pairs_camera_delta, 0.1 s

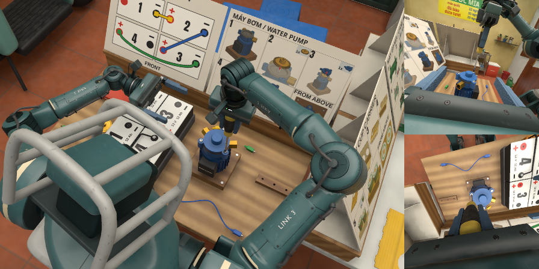R 73 -23 1019, -3 52 85, -90 -38 20, 29. L -84 -88 1130, 88 41 -22, -47 75 -48, 110. Base. Camera 1163, 3 -52 -85

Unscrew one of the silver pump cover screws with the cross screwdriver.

R: position x=+2 y=+2 z=+5 rotation rx=+0.1 ry=-4.6 rz=-6.6 grip=-29 | L: position x=+0 y=+0 z=+1 rotation rx=+0.0 ry=+0.0 rz=+0.0 | base forward=+0 left=+0 turn_left=+0.0
